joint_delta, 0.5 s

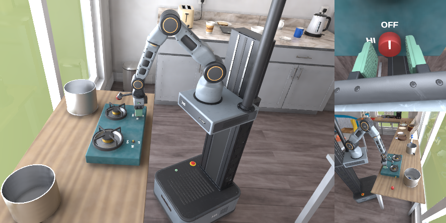R joints 30 42 120 0 18 -10, 385 -185 90, -1 0 -100, -33 -94 0, 48. Torso joints 593. Base. Camera 862 858 892, -44 -69 -57, -87 49 8

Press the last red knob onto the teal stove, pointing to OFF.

R610506394509597329504 B500500500
